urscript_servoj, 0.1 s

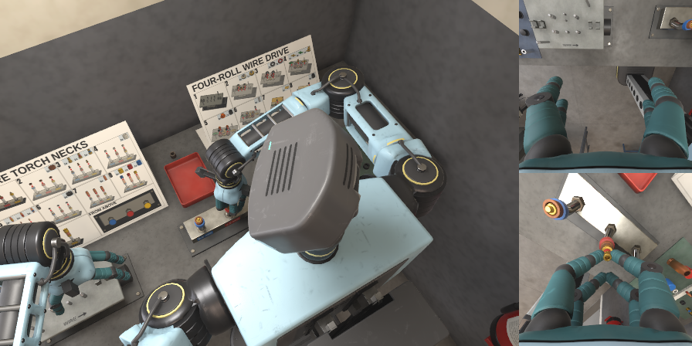R joints 84 15 -97 110 -98 84 -31, 338 26 162, 0 0 -100, 60 -80 0, 5, tips 18 -8 131, 19 13 131, -19 6 130, -19 -4 130. L joints 63 125 -43 142 -62 92 -66, 245 374 333, 0 0 -100, 0 -100 0, 112, tips 19 66 131, 19 -66 131, -19 -66 131, -19 66 131. Torso joints 783. Base. Camera -88 165 1079, 45 -23 -86, -49 -87 -2
servoj([1.4721, 0.2555, -1.6895, 1.9210, -1.7136, 1.4705, -0.5406]) # right
rq_move(244) # right
set_thumb([0.018, -0.008, 0.131]) # right
set_index([0.019, 0.013, 0.131]) # right
set_middle([-0.019, 0.006, 0.130]) # right
set_ring([-0.019, -0.004, 0.130]) # right
servoj([1.0961, 2.1770, -0.7591, 2.4740, -1.0859, 1.6060, -1.1563]) # left
rq_move(0) # left
set_thumb([0.019, 0.066, 0.131]) # left
set_index([0.019, -0.066, 0.131]) # left
set_middle([-0.019, -0.066, 0.131]) # left
set_ring([-0.019, 0.066, 0.131]) # left
set_torso([0.783])
set_base([0.000, 0.000, 0.0000])

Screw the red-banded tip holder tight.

servoj([1.4528, 0.2323, -1.6752, 1.9076, -1.7244, 1.4877, -0.1735]) # right
rq_move(255) # right
set_thumb([0.019, 0.005, 0.125]) # right
set_index([0.019, -0.007, 0.122]) # right
set_middle([-0.019, -0.011, 0.121]) # right
set_ring([-0.019, 0.013, 0.121]) # right
servoj([1.0967, 2.1778, -0.7597, 2.4738, -1.0857, 1.6059, -1.1572]) # left
set_base([0.000, 0.000, 0.0001])
